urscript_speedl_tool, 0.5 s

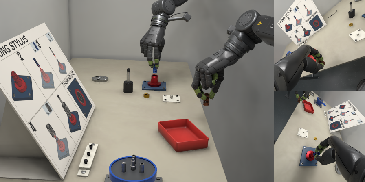R 78 337 1287, 0 100 -1, -40 -1 -92, 7, tips 16 32 124, 25 53 125, 6 56 125, -11 43 56, -22 42 51. L 209 336 955, 0 100 0, 99 0 11, 8, tips 15 -35 124, 24 -56 125, 6 -58 125, -10 -43 56, -22 -41 51. Base. Camera 427, 1 33 94, 100 -3 0

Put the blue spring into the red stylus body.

speedl(in_tool([0.000, 0.004, 0.004, 0.04, -0.02, 0.00]), a=5) # right
rq_move(255) # right
set_thumb([0.000, 0.000, 0.000]) # right
set_index([0.000, 0.000, 0.000]) # right
set_middle([0.000, 0.000, 0.000]) # right
set_ring([0.000, 0.000, 0.000]) # right
set_little([0.000, 0.000, 0.000]) # right
speedl(in_tool([0.000, 0.000, 0.000, 0.00, 0.00, 0.00]), a=5) # left
rq_move(255) # left
set_thumb([0.000, 0.000, 0.000]) # left
set_index([0.000, 0.000, 0.000]) # left
set_middle([0.000, 0.000, 0.000]) # left
set_ring([0.000, 0.000, 0.000]) # left
set_little([0.000, 0.000, 0.000]) # left
set_base([0.000, 0.000, 0.000])
